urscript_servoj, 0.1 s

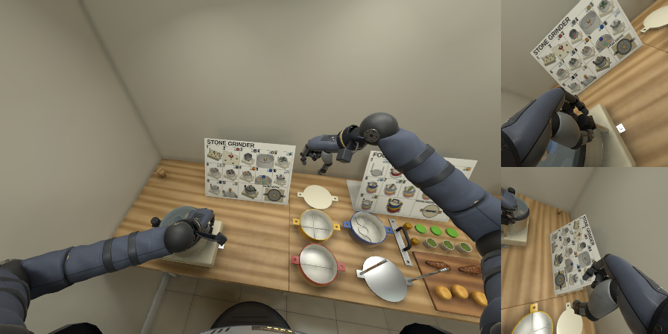R joints 47 51 -42 109 70 -71 -2, 531 -200 377, 0 0 -100, 70 71 0, 27, tips 14 18 124, 15 75 126, 6 44 74, -10 40 66, -22 39 60. L joints 30 49 -75 121 5 -67 72, 408 150 172, 1 0 -100, -99 14 -1, 16, tips 12 -26 125, 18 -69 126, 6 -44 72, -10 -41 64, -22 -40 57. Torso joints 921. Base. Head 0 49. Camera 128 0 830, 66 0 -75, 0 -100 0
servoj([0.8177, 0.8932, -0.7403, 1.8982, 1.2202, -1.2409, -0.0391]) # right
rq_move(184) # right
set_thumb([0.014, 0.018, 0.124]) # right
set_index([0.015, 0.075, 0.126]) # right
set_middle([0.006, 0.044, 0.074]) # right
set_ring([-0.010, 0.040, 0.066]) # right
set_little([-0.022, 0.039, 0.060]) # right
servoj([0.5157, 0.8555, -1.3025, 2.1132, 0.0930, -1.1718, 1.2539]) # left
rq_move(214) # left
set_thumb([0.012, -0.026, 0.125]) # left
set_index([0.018, -0.069, 0.126]) # left
set_middle([0.006, -0.044, 0.072]) # left
set_ring([-0.010, -0.041, 0.064]) # left
set_little([-0.022, -0.040, 0.057]) # left
set_torso([0.921])
set_base([0.000, 0.000, 0.0000])
set_head([0.0012, 0.8495])

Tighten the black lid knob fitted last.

servoj([0.8168, 0.8944, -0.7397, 1.8990, 1.2209, -1.2403, -0.0394]) # right
rq_move(183) # right
set_thumb([0.014, 0.017, 0.124]) # right
set_ring([-0.010, 0.040, 0.065]) # right
set_little([-0.022, 0.040, 0.059]) # right
servoj([0.5166, 0.8582, -1.3015, 2.1163, 0.0953, -1.1726, 1.2530]) # left
rq_move(210) # left
set_thumb([0.015, -0.024, 0.124]) # left
set_index([0.016, -0.070, 0.125]) # left
set_middle([0.006, -0.044, 0.074]) # left
set_ring([-0.010, -0.040, 0.065]) # left
set_little([-0.022, -0.040, 0.058]) # left
set_base([0.000, 0.000, 0.0003])
set_head([-0.0011, 0.8484])
